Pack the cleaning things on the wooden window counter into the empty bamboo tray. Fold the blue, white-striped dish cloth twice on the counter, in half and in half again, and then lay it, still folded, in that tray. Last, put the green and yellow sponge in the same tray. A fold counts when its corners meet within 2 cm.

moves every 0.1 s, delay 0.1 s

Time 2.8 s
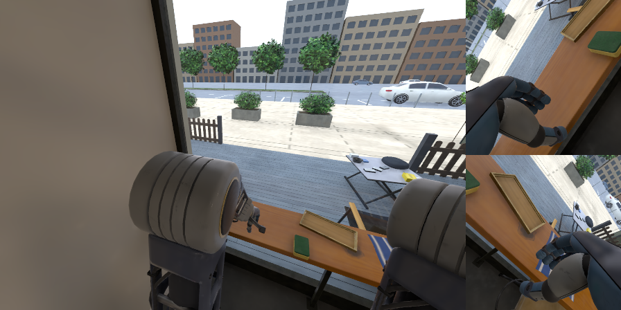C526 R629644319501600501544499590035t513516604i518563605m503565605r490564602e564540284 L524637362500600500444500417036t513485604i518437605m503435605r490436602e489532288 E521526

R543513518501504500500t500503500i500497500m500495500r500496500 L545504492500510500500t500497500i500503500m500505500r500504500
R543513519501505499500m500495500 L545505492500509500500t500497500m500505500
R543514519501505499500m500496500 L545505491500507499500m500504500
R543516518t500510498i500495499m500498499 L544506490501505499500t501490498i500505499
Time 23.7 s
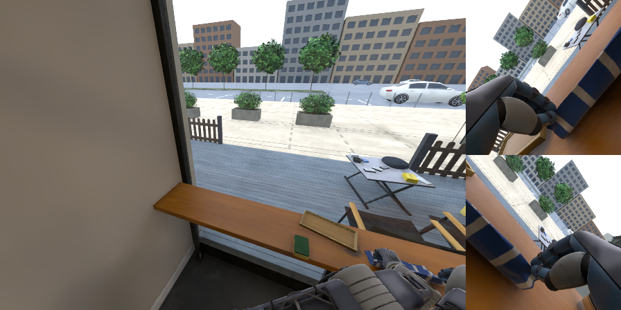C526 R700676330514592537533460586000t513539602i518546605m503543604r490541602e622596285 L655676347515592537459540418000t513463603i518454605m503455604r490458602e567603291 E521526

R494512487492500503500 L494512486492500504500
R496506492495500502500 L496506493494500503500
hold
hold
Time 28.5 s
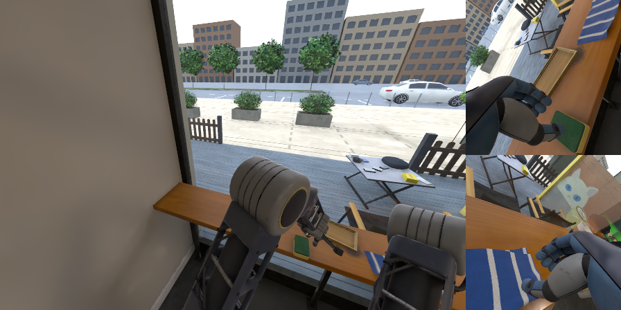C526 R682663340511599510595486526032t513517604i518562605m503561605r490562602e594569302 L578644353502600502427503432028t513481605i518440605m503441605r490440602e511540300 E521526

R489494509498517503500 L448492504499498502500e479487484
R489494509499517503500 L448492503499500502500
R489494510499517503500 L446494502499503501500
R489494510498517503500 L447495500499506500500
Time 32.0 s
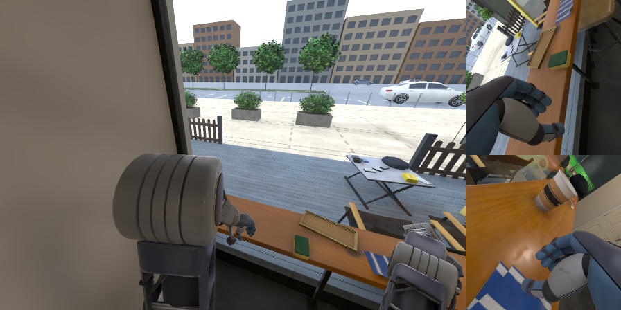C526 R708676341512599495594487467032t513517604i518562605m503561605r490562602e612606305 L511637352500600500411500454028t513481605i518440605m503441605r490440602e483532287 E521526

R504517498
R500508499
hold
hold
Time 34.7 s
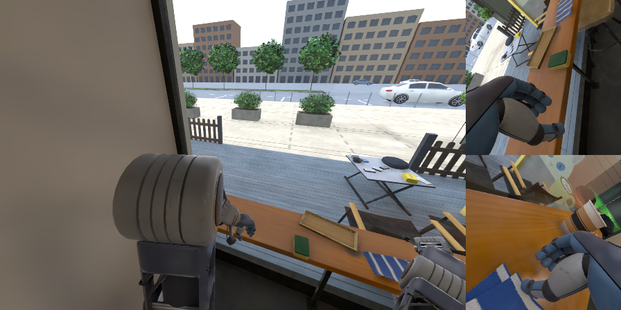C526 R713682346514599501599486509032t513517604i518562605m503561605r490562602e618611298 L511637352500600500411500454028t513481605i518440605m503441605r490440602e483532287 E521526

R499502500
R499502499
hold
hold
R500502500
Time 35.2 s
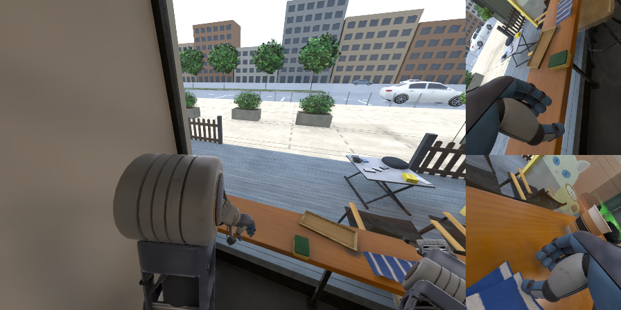C526 R714682346514599502598486513032t513517604i518562605m503561605r490562602e619610297 L511638352500600500411500454028t513481605i518440605m503441605r490440602e483532287 E521526

R501502502t500501500
R501502504
R501502505
R501501506
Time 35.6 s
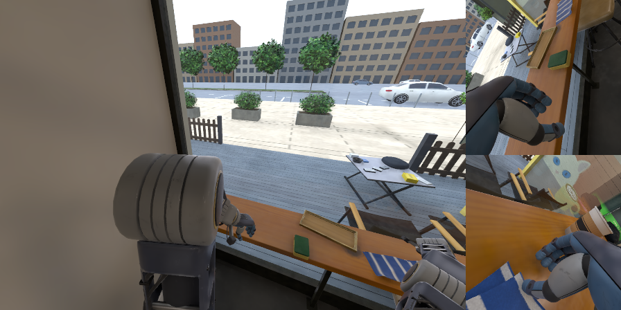C526 R714682348514599501598486513031t512517604i518562605m503561605r490562602e619614297 L511637352500600500411500454028t513481605i518440605m503441605r490440602e483532287 E521526

R501501505
hold
hold
Rt502499501
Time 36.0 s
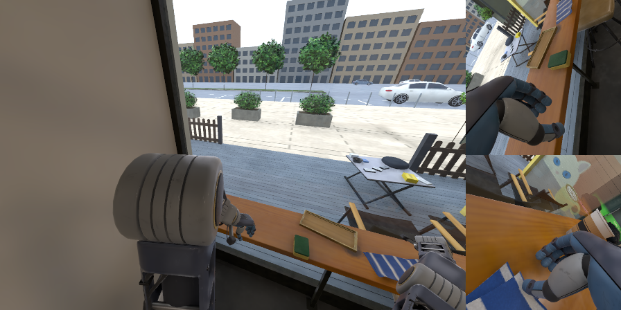C526 R715682349514599502598486513031t512518604i518562605m503561605r490562602e619617298 L511637352500600500411500454028t513481605i518440605m503441605r490440602e483532287 E521526

hold
R499501500
R499496500
R498491500500500499500
R497489499501495495500
R495490498501489490500t500500499
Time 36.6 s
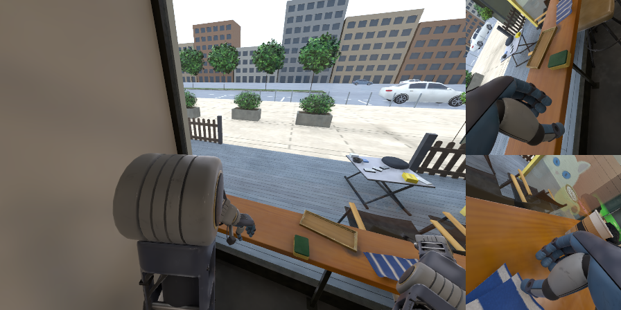C526 R715681350514599501598486513032t513517605i518562605m503561605r490562602e619616298 L511637352500600500411500454028t513481605i518440605m503441605r490440602e483532287 E521526

R494492497501487489500t499500499
R494494496501487489500
R495495496501488490500
R495494497501488491500e473508534
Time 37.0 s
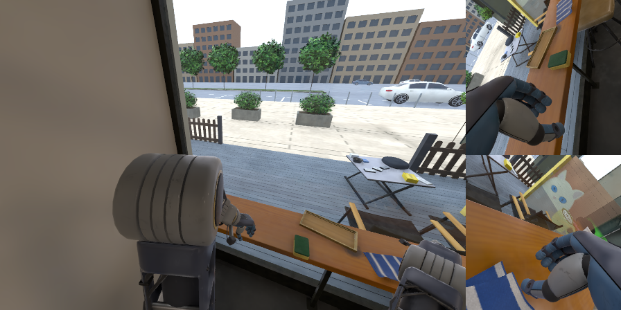C526 R713678349530595507590469531032t513517604i518562605m503561605r490562602e610603307 L511637352500600500411500454028t513481605i518440605m503441605r490440602e483532287 E521526

R497492497501488492500e480510523
R499492497499488493500
R497497498496486497500
R498500498493485501500
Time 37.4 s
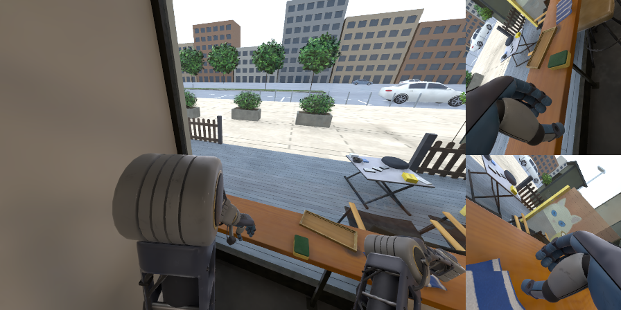C526 R712675348538592513579461547032t513517604i518562605m503561605r490562602e605605313 L511637352500600500411500454028t513481605i518440605m503441605r490440602e483532287 E521526

R499501498491485503500
R498501499491485503500
R498501499491485504500
R498501499491486504500
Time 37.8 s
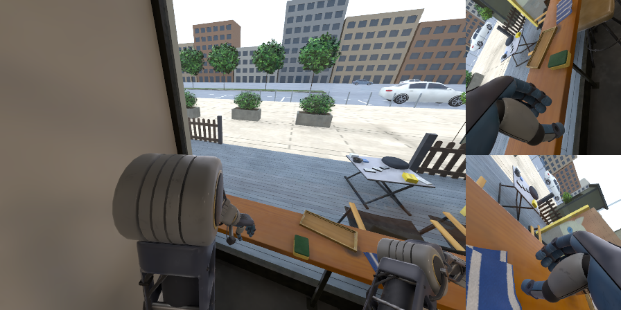C526 R711676348531595509567471568032t513517604i518562605m503561605r490562602e611604306 L511637352500600500411500454028t513481605i518440605m503441605r490440602e483532287 E521526

R498502498490486504500
R498503498490485504500
R498502497491485504500
R498502499491485504500
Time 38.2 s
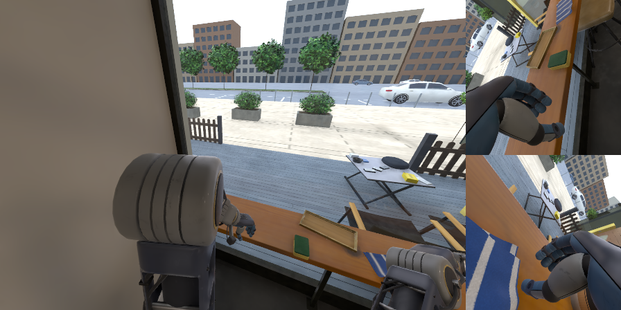C526 R711678347525597501552486585032t513517604i518562605m503561605r490562602e615610302 L511637352500600500411500454028t513481605i518440605m503441605r490440602e483532287 E521526

R498502499492488504500
R498501499496494502500
hold
hold
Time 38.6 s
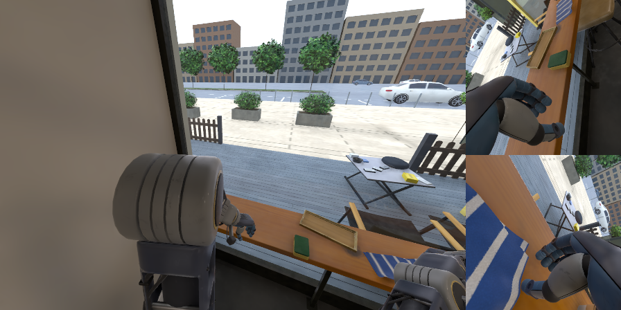C526 R710679347521598495540496592032t513517604i518562605m503561605r490562602e618615299 L511637352500600500411500454028t513481605i518440605m503441605r490440602e483532287 E521526

hold
hold
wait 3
R498501500500495500500t500504500i500496500m500496500r500495500
R498505500500492500500
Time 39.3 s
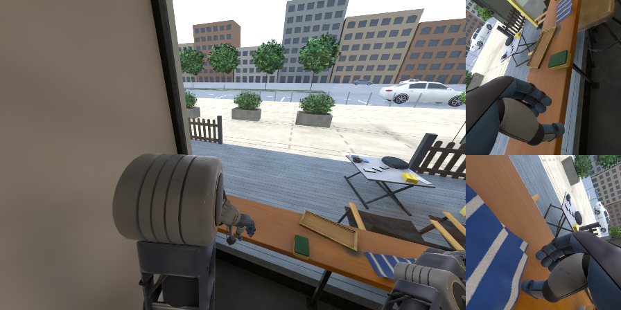C526 R710679347521598496537496593031t513517604i518561605m503560605r490561602e618616299 L511637352500600500411500454028t513481605i518440605m503441605r490440602e483532287 E521526

R499507498500494500500t500504500i500496500
R499505499i500499500
R499505500t500506499i500497499m500498499
R499504499t500501500i500499500m500499500
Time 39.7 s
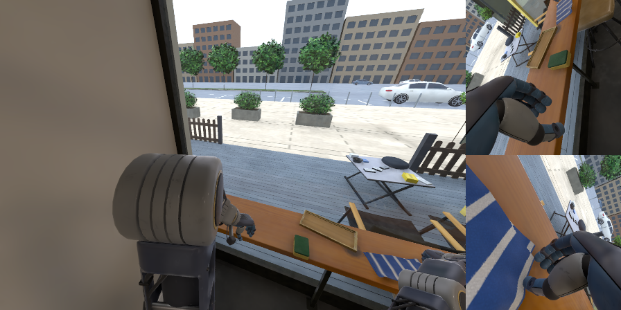C526 R710682348521598497532496595022t513522604i518557605m503557605r490557602e620620296 L511637352500600500411500454028t513481605i518440605m503441605r490440602e483532287 E521526

R499503499t500505499i500496500m500498500
R499501499t500501500i500501500m501500500r500495500
Rt500505499i500498499m500498499r500494500
hold
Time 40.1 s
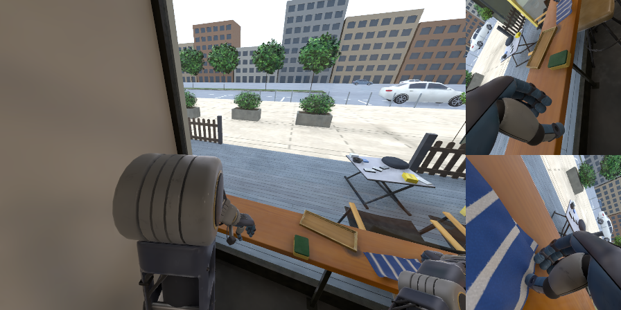C526 R710683347521598497532496595017t513525603i518555605m504555605r490553602e620620296 L511637352500600500411500454028t513481605i518440605m503441605r490440602e483532287 E521526

hold
Rt501500500
Rt500498501i500501501m500500501
hold
R499500499t501501500i500499500m500499500r500499500
R499501498t501507498i500496499m500497499
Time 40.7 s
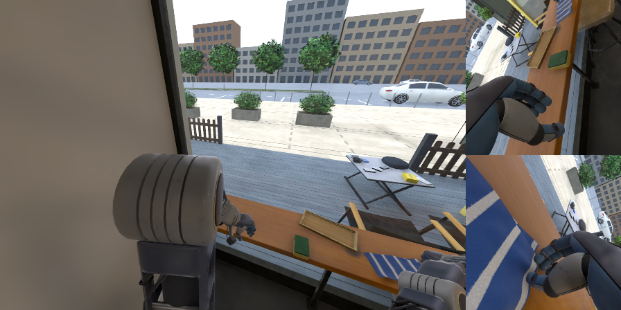C526 R710683347521598497532496595014t512527603i518555605m503554605r490551602e620620296 L511637352500600500411500454028t513481605i518440605m503441605r490440602e483532287 E521526

R499500497t501507498i500495499r500499500
R499500497r500499500
R499500497t500504500i500497500m500498500r500499500
R499500496t500502500r500498500
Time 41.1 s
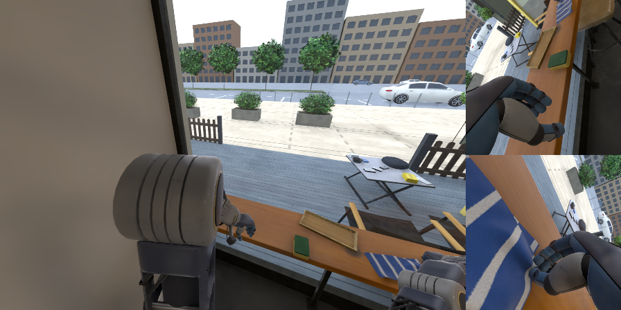C526 R710683347521598497532496595004t513534602i518550604m503551604r490550602e620619297 L511637352500600500411500454028t513481605i518440605m503441605r490440602e483532287 E521526

Rt500502500i500498500m500498500
R498501497t500503499i500497499m500497499r500497500
hold
Rm500498500
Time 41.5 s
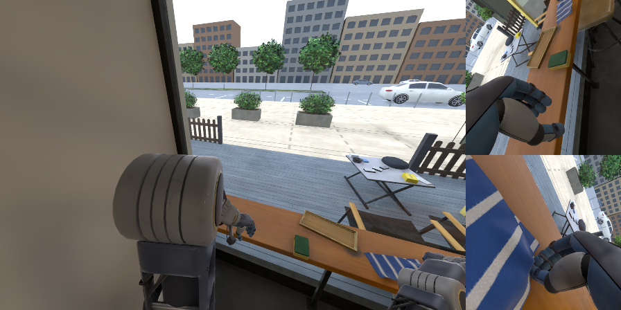C526 R710683346521598497532495595000t513536602i518548604m503548604r490547602e619618297 L511637352500600500411500454028t513481605i518440605m503441605r490440602e483532287 E521526

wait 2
Ri500497500
Rt500502500
Rr500499500
Rt500504499i500497499m500499500
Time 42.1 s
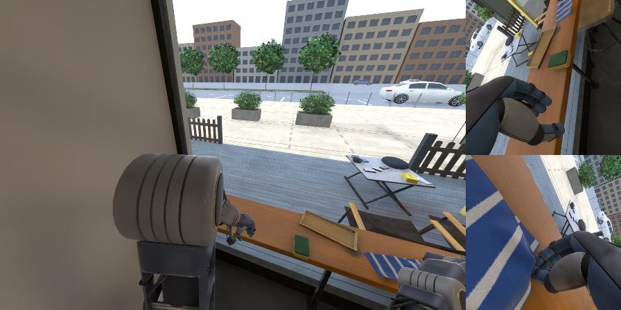C526 R710683346521598498532495595000t513536602i518548604m503547604r490546602e619618297 L511637352500600500411500454028t513481605i518440605m503441605r490440602e483532287 E521526

R499502498i500496499r500498500
R499499498
R498493498m500499500
R497488499
R497483501
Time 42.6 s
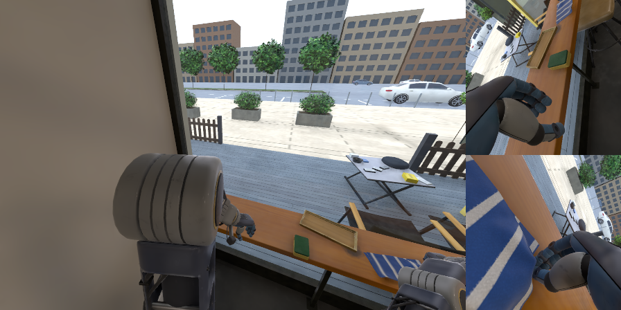C526 R709683345521598497532496595000t513536602i518548604m503546604r490544602e619617297 L511637352500600500411500454028t513481605i518440605m503441605r490440602e483532287 E521526

R496484502t501504499m500499500
R495485504
R495489504i499496499r500499500
R496493504t501504499i499495499
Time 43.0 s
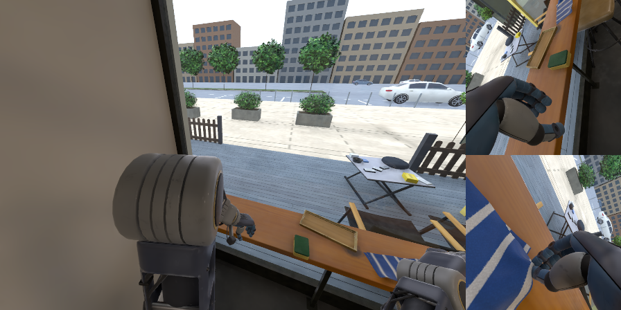C526 R708677347521598497532496595000t513537602i518548605m503545604r490544602e617611299 L511637352500600500411500454028t513481605i518440605m503441605r490440602e483532287 E521526

R497497502m500499500
Rt501505498r500499500
Rt501506498i500495498m500499500
Ri500494498r500499500
Rm500499500
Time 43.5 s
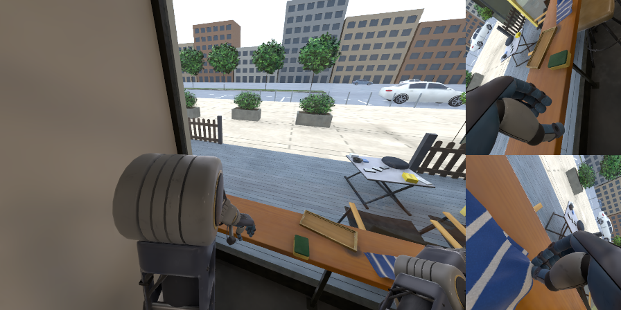C526 R707675348521598497532496595000t513537603i518547605m503544604r490542602e617610300 L511637352500600500411500454028t513481605i518440605m503441605r490440602e483532287 E521526

hold
R499497500502499499500r500499500
R498494502504498498500t501506498
R497492503505497497500
R496492503505497496500
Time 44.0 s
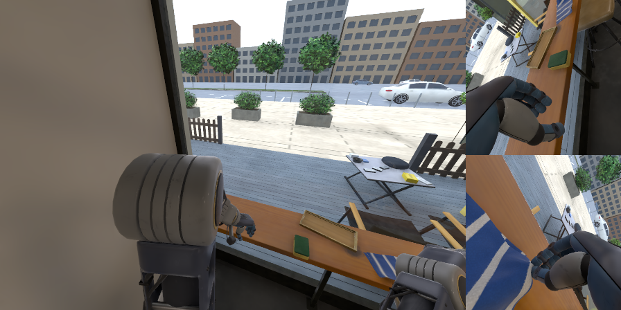C526 R707673349524597502529491595000t513537603i518547605m503544604r490542602e616607300 L511637352500600500411500454028t513481605i518440605m503441605r490440602e483532287 E521526

R496493503506497497500
R496493504506497497500m500499500
R498495502504498497500
hold
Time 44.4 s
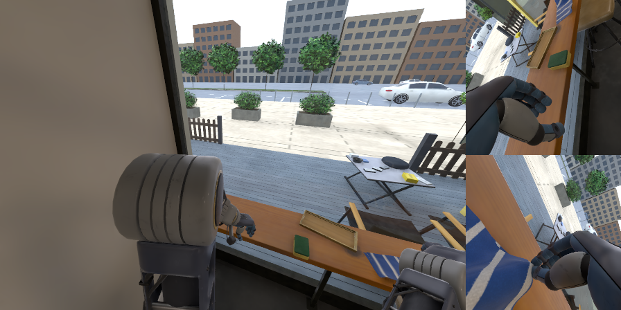C526 R705671351528595510525482595000t513537603i518547605m503544604r490541602e615603300 L511637352500600500411500454028t513481605i518440605m503441605r490440602e483532287 E521526

Rt501507498
hold
Ri499493498r500499500
R500501500m500498499
R502505501t501507497
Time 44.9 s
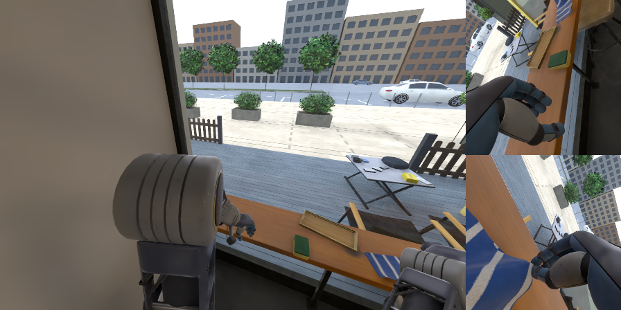C526 R706671351528595511525482595000t513537603i518548606m503543605r490541602e615603300 L511637352500600500411500454028t513481605i518440605m503441605r490440602e483532287 E521526

R503510500i499492497r500499500
R503513499
R503514498
R502513497
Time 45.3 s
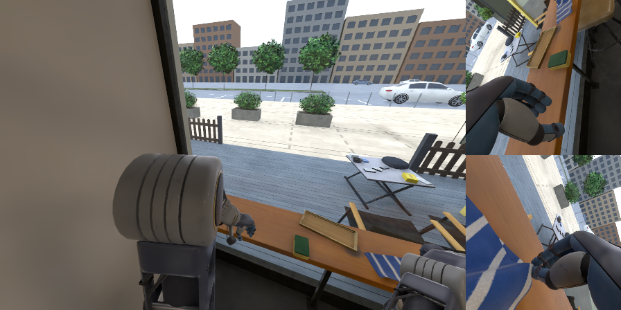C526 R707677351528595511525482595000t512537603i517547605m503543604r490540602e617609299 L511637352500600500411500454028t513481605i518440605m503441605r490440602e483532287 E521526

R500512496
R500509497
R500506498
hold
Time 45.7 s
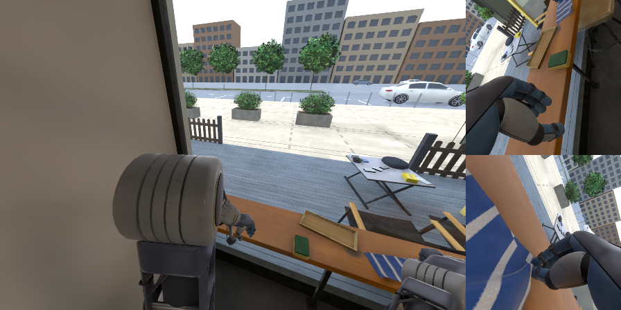C526 R708681350528595511525482595000t512537603i517547605m503543604r490540602e618611298 L511637352500600500411500454028t513481605i518440605m503441605r490440602e483532287 E521526

R499499499
hold
hold
R499492500
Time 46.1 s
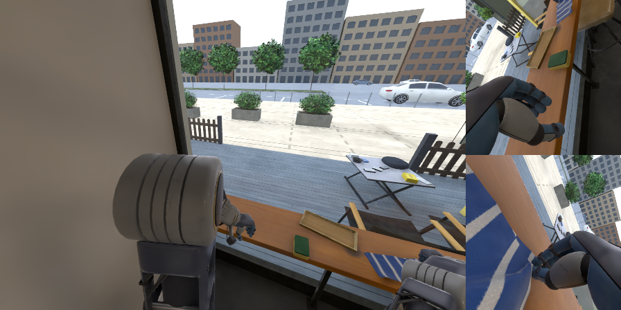C526 R708682350528595511525482595000t512537603i517547605m503543604r490540602e619612298 L511637352500600500411500454028t513481605i518440605m503441605r490440602e483532287 E521526

R500487501
R500485504
R500488507
R500493508
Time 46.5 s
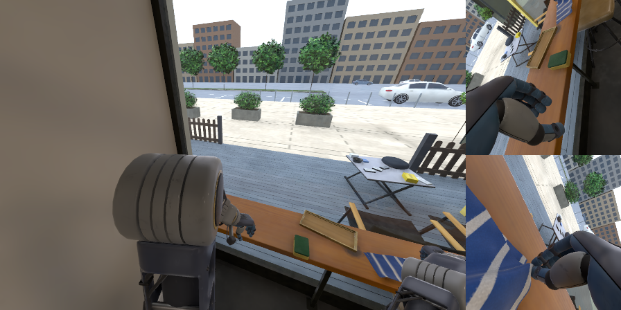C526 R708677352528595511525482595000t512537603i517547605m503543604r490540602e618610298 L511637352500600500411500454028t513481605i518440605m503441605r490440602e483532287 E521526

R501499508
R501504505
R500508502
R500511499
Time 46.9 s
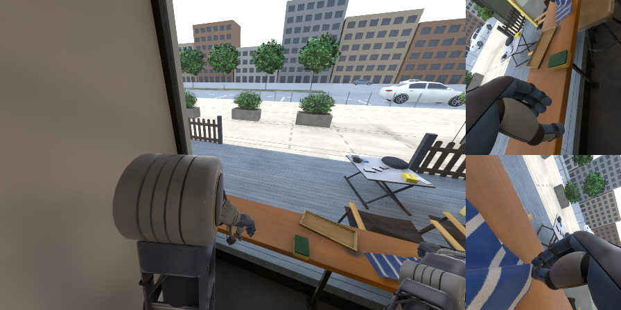C526 R709678355528595511525482595000t512537603i517547605m503543604r490540602e618613298 L511637352500600500411500454028t513481605i518440605m503441605r490440602e483532287 E521526

R500511498
R500506498
hold
hold
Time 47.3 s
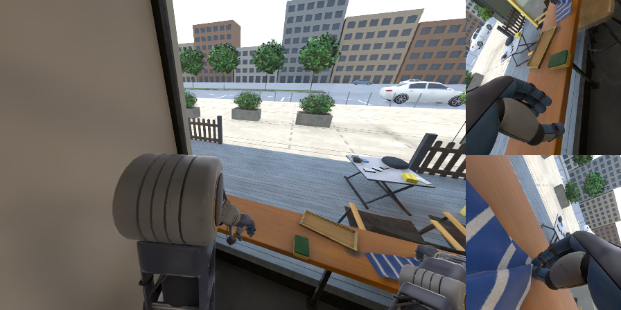C526 R709682355528595511525482595000t512537603i517547605m503543604r490540602e619617297 L511637352500600500411500454028t513481605i518440605m503441605r490440602e483532287 E521526

hold
R499498500t501506498i500494498m501500500r500502500
R500498502t501496500i500501499m500507501r499509501
R500499503t500486501i501509500m500513501r499517500
R500499503t500483502i500512500m500515501r500517500
R500498503t500486501
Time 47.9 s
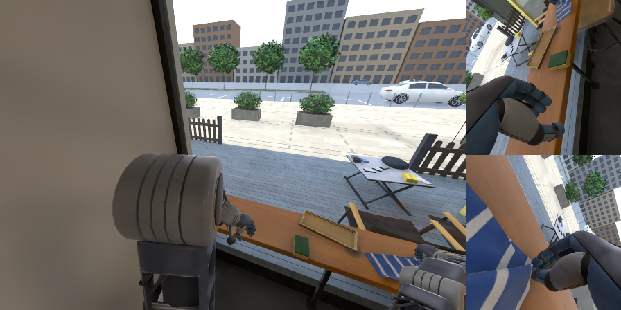C526 R709682356528595511525482595010t512529604i518552605m503552605r489552603e619619297 L511637352500600500411500454028t513481605i518440605m503441605r490440602e483532287 E521526

R500499502
R500500501
R500497500
R499488499
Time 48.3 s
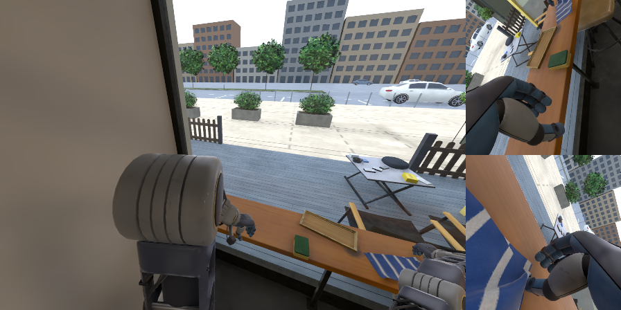C526 R709682357528595511525482595028t512519604i517559605m503559606r489560603e620620297 L511637352500600500411500454028t513481605i518440605m503441605r490440602e483532287 E521526

R499479498
R499476498
R498477498500501501500
R493483498501507502500e487475514
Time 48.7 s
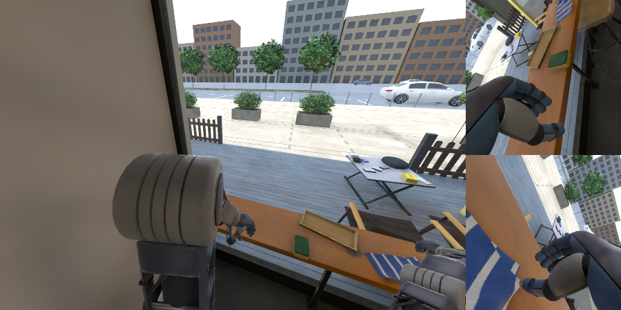C526 R709674356528595511525482595028t512519604i517560605m503559606r489560603e619613298 L511637352500600500411500454028t513481605i518440605m503441605r490440602e483532287 E521526

R487489498502514503500
R483492498502518503500
R483493497501518503500
R483493497501518504500
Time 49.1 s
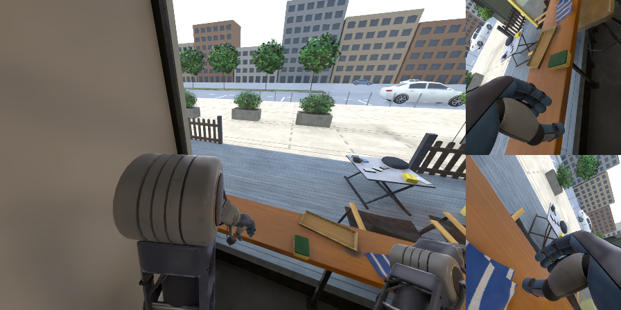C526 R705670356526596508542481589028t512519604i517560605m503559606r489560603e612602304 L511637352500600500411500454028t513481605i518440605m503441605r490440602e483532287 E521526

R484493496501518504500
R484493497501518503500
R484493497501517503500
R484493497502517504500
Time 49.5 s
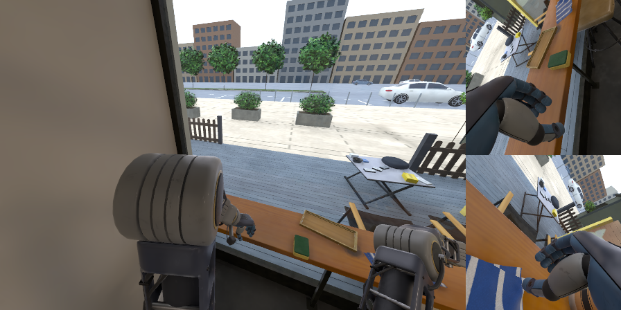C526 R697667355522597503567482572028t512519604i517560605m503559606r489560603e600590312 L511637352500600500411500454028t513481605i518440605m503441605r490440602e483532287 E521526

R484494496502518504500
R484493497501518503500
R483494497501518503500
R484494497501518504500
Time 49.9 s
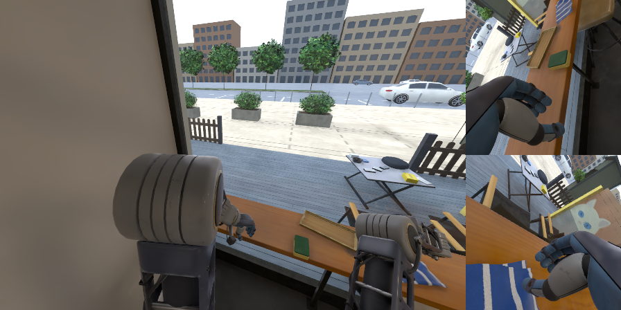C526 R690665353518598500584485551028t512519604i517560605m503559606r489560603e589588319 L511637352500600500411500454028t513481605i518440605m503441605r490440602e483532287 E521526

R484494496501518504500
R484493496502518504500
R484493496502518504500
R484493497501518503500e474522519
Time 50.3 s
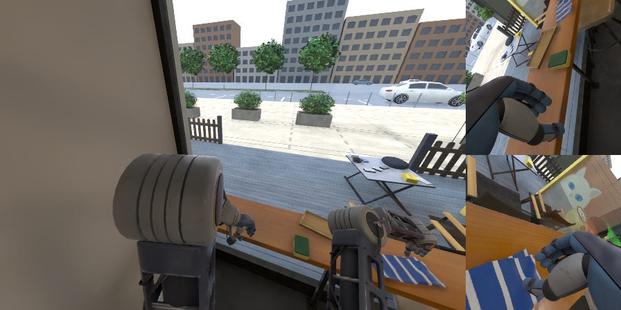C526 R684662352512599499596489527028t512519604i517560605m503559606r489560603e578592327 L511637352500600500411500454028t513481605i518440605m503441605r490440602e483532287 E521526

R484494497501518503500
R484494497502518503500
R485493496502519504500
R484493496501519504500
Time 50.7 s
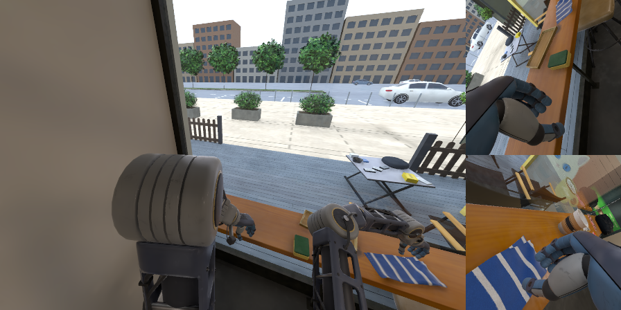C526 R678660351508600499600493504028t512519604i517560605m503559606r489560603e570598332 L511637352500600500411500454028t513481605i518440605m503441605r490440602e483532287 E521526

R485493496501517503500
R490496498501510502500
hold
hold
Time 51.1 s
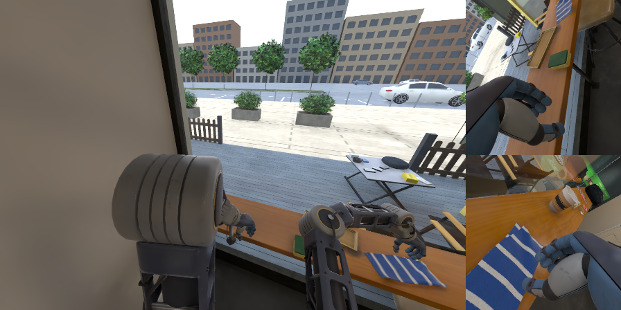C526 R672658350503600499598497481028t512519604i517560605m503559606r489560603e566602334 L511637352500600500411500454028t513481605i518440605m503441605r490440602e483532287 E521526

hold
R500499499
hold
R501500499
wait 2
